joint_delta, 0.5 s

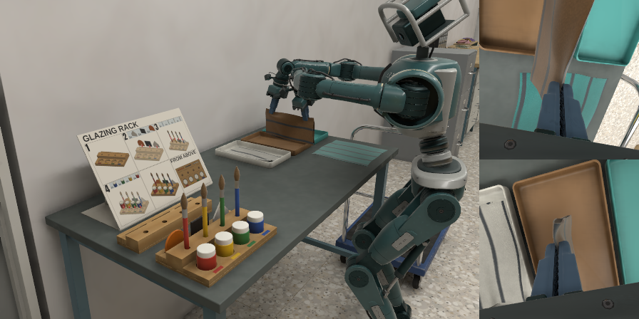R joints 87 35 -81 73 78 -84 -126, 617 -216 161, 26 2 -97, -26 -96 -9, 2. L joints 94 -2 -94 72 107 -66 -124, 450 -164 159, -7 -40 -91, -24 -88 40, 2. Torso joints 365. Base. Camera 85 1570 614, 34 -87 -35, -93 -36 -1

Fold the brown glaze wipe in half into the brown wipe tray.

R492511507428490536420498 L474409517328531496411498 B500500500
